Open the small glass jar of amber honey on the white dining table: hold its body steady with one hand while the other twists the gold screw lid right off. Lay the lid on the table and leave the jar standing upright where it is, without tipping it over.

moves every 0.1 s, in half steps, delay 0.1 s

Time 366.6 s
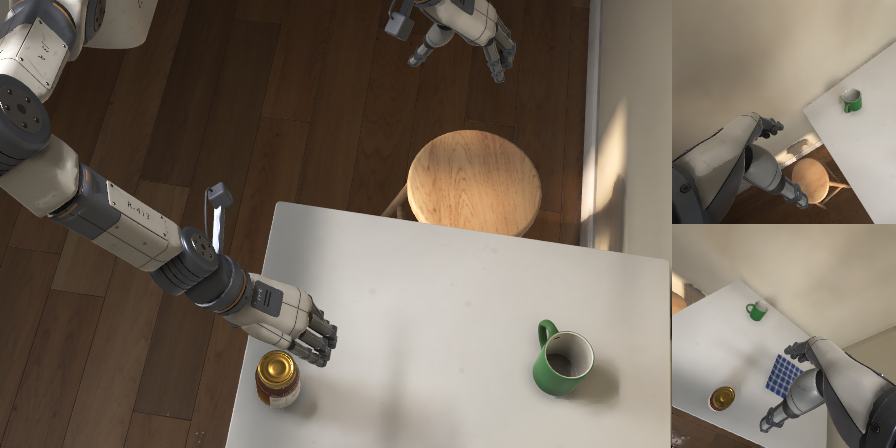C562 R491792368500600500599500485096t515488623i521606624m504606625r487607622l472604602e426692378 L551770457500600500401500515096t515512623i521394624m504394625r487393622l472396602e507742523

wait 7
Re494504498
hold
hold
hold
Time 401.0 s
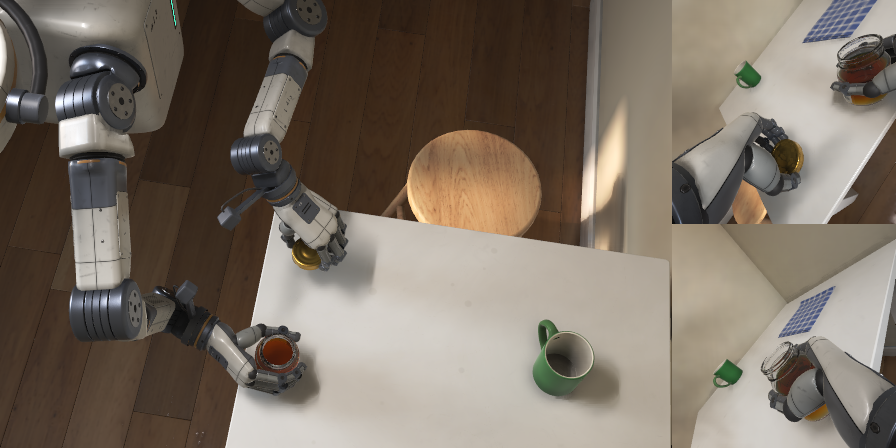C562 R495866385597519517518500402032t519522621i518571622m504566624r488571620l473579609e434801378 L500864430500600500415500553052t515486625i521420626m504419625r488425622l473423609e494813510

R496508469500512500500 L499558504e473530505
R497512484500508500500 L499540502
R498514493499504502500 L499530502
R500514500 L500518500
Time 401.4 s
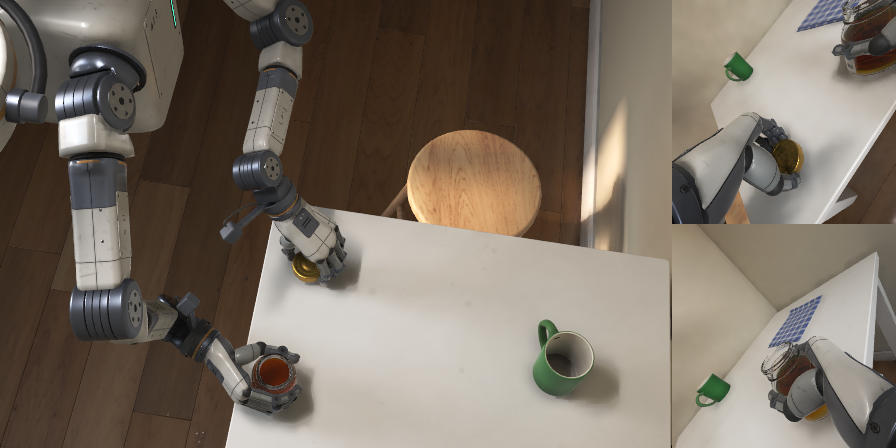C562 R494868378598518509509500400032t519522621i518571622m504566624r488571620l473579609e434801378 L500876430500600500416500554052t515486625i521420626m504419625r488425622l473423609e488820511

R502512501 L500512500
R499510502
Rt503547481l500495501
hold
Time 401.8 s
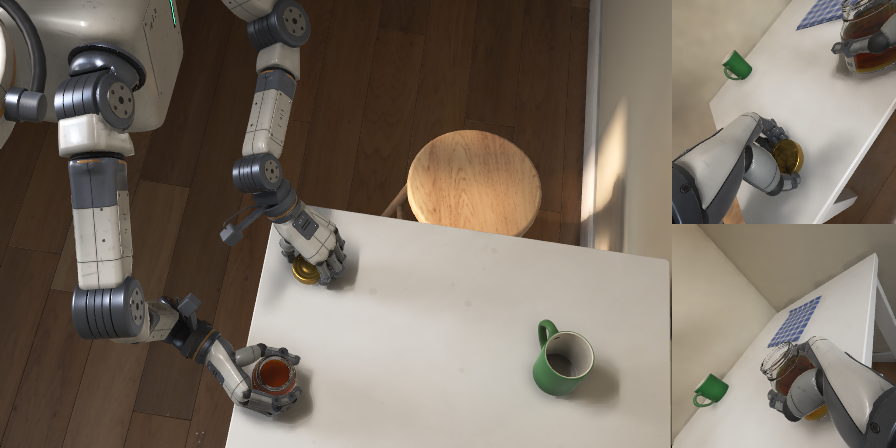C562 R495869378598519509509499400032t520522621i519571622m504566624r488570620l473578609e434803379 L500877430501600499415501553052t515486625i521420626m504419625r488425622l473423609e487820511

hold
Rl500497500 L501500498
hold
hold
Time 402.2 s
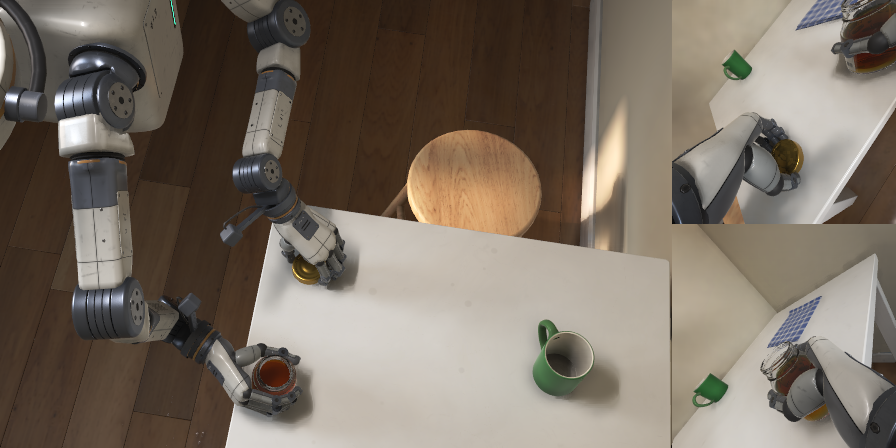C562 R495869378598519508509498400032t520522621i519571622m504566624r488570620l473578609e434803379 L500877430500600499415501553052t515486625i521420626m504419625r488425622l473423609e487820511

hold
R499504502t501543484i501475494r500494499 Lt500480497i499510499m501508499
R499502502t500521495i501489498m500498499r500497500l500498500 Lt500491499i500505500m501504500
Rt500499500i500501500m500501500r500501500l500501500 Lt500501500i500499500m500499500
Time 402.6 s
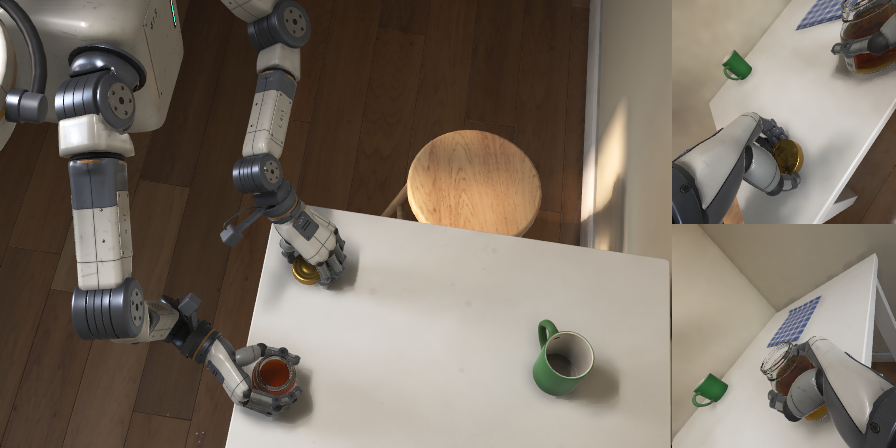C562 R495869378598519509509499400032t519521621i519571623m504566624r488570620l473579609e434802379 L500877430501600499415501553052t515486625i521420626m504419626r488425622l473423609e487820511

R497502501t501498500i499502500m500503500r500502500l500502500 Lt500503500i500498500m500498500r500497500l500497500
R496502501t501497500i499503500m500504500r500504500l500504500 L499494502t500504500i500495500m500496500r500495500l500495500
R492500499t499489502i500513502m500519501r500512501l500511500 L497484501t500512500i500487500m500487500r500482500l500483498
R475494497t497474502i501529502m500528502r500527501l499517497 L498462499i500490500m500490500
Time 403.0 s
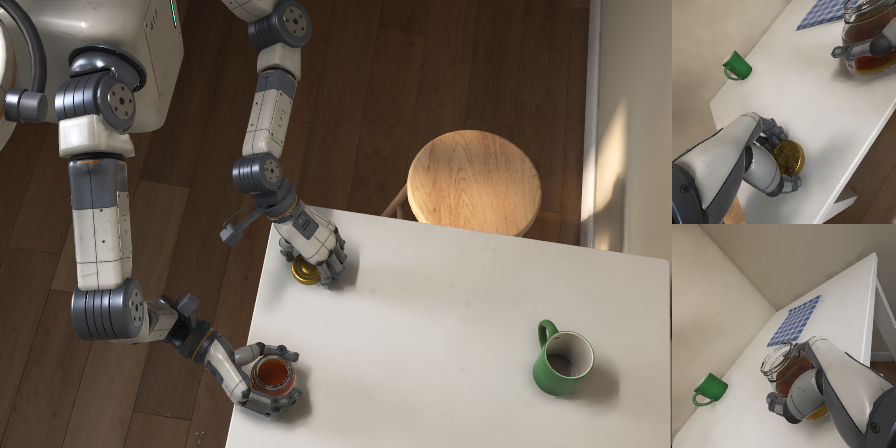C562 R494869378598519509509499400042t520516622i518575623m504570624r488574621l473583609e434802379 L500876430501600499415501553060t515491625i521415626m504415626r488421622l473419609e487820511

R453488495t495470499i502527501m500526501r500521500l500513496 L501440498t500507499
R424482493t496481499i502511500r500515499l500508496 L500426500t500501499m500500499
R405476491t498498500 L499422502t500499500i500501500e523474496
R398464488t500505502 L500426500e522472493
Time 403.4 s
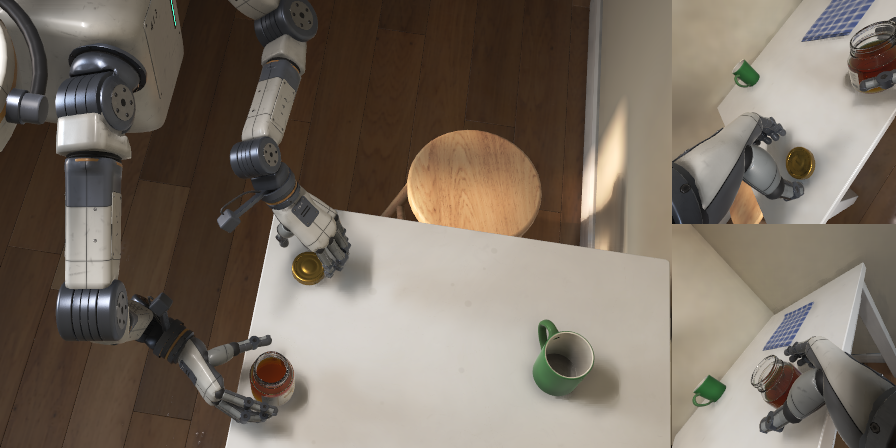C562 R482866377598520509509500400096t515487622i520602625m504599626r488600621l473598606e429799377 L500863430501600499415501553077t515499624i521407626m504407625r488407622l473406607e490818511

R400458489t501506502 L503434499e523466489
R416462491l499503499 L501450498e522466491
R440470495t500502500 L500466500e517474494
R467482497 L498484499e508486495
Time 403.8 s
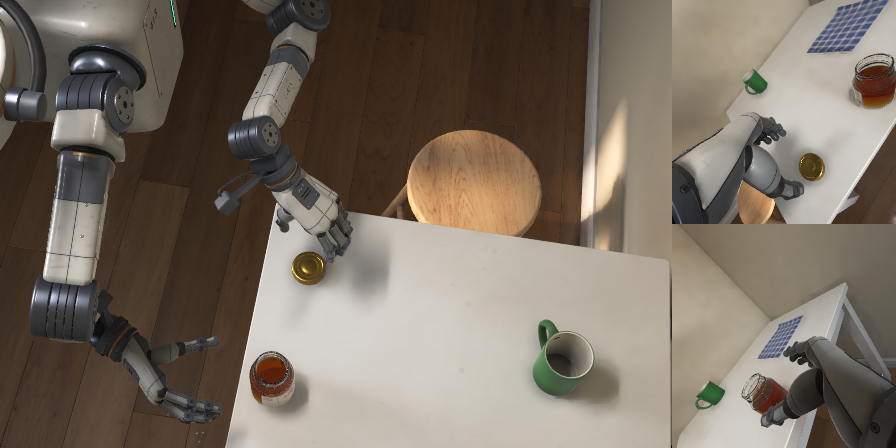C562 R462858375598520509509500400092t515493624i521600625m504600626r488601621l473599605e422792375 L500850430501600499415501553076t515498624i521408626m504408625r488407622l473406607e495811510

hold
hold
L502500501
hold
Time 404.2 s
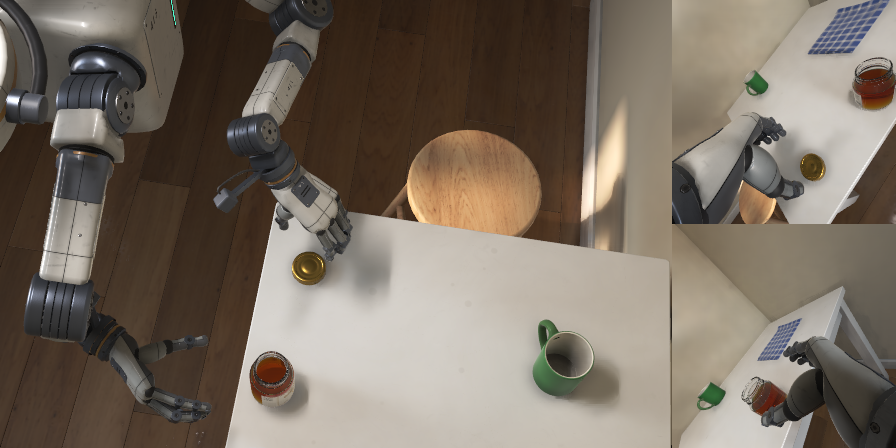C562 R460856375598519509509500400091t515494624i521600625m504600626r488601621l472600604e421790374 L500849430501600500415501553076t515498624i521408626m504408625r488407622l473406607e496809509

L500500500
hold
hold
hold
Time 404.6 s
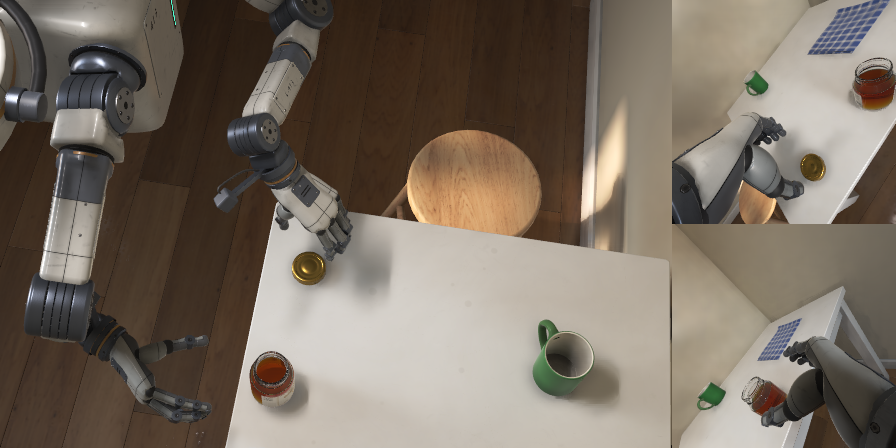C562 R460856375598519509509500400091t515494624i521600625m504600626r488601621l472600604e421790374 L500849430500600499415501553076t515498624i521408626m504408625r488407622l473406607e496809510

hold
hold
hold
hold
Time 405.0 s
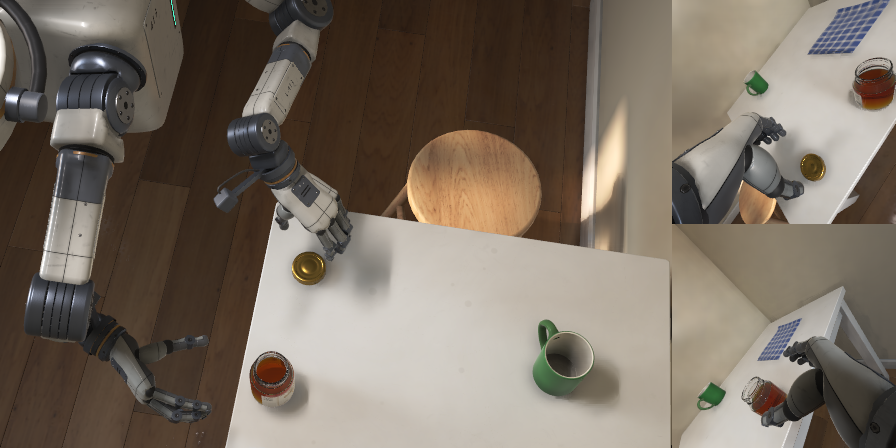C562 R460856375598519509509500400091t515494624i521600625m504600626r488601621l472600604e421790374 L500849430500600500415501553076t515498624i521408626m504408625r488407622l473406607e496809510

done
